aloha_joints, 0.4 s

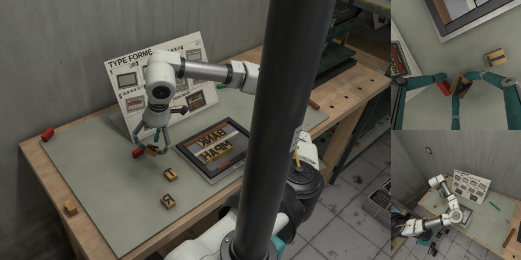R joints 92 54 -77 111 -98 96 112, 516 -192 89, 21 -3 -98, -54 83 -14, 41, tips 0 -26 200, 24 13 200, -24 13 200. Torso joints 313. Base. Camera -116 242 854, 53 -52 -67, -66 -75 5
[1.605, 0.935, -1.350, 1.941, -1.714, 1.675, 1.958, 0.23, 0.000, -0.026, 0.200, 0.024, 0.013, 0.200, -0.024, 0.013, 0.200, 0.313, 0.000, 0.000, 0.000]

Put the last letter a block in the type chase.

[1.575, 1.187, -1.315, 2.057, -1.709, 1.665, 2.023, 0.15, 0.000, -0.026, 0.200, 0.009, 0.011, 0.196, -0.009, 0.011, 0.196, 0.313, 0.000, 0.000, 0.000]
